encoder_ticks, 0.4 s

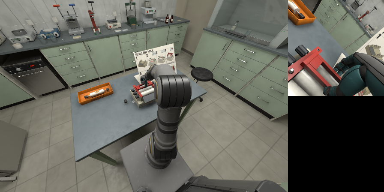R joints 27 10 0 111 33 29 -52, 487 -149 125, -1 0 -100, 100 0 -1, 33, tips 12 16 104, 17 62 105, 3 62 105. Torso joints 514. Base. Head -29 50. Camera 6 121 642, 56 -32 -76, -49 -87 0
2354,2161,2049,3316,2428,2383,1459,33,12,16,104,17,62,105,3,62,105,514,0,0,2048,1715,2614

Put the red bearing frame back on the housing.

2354,2164,2050,3317,2431,2380,1455,35,12,15,105,17,63,105,3,64,105,514,0,0,2048,1716,2614
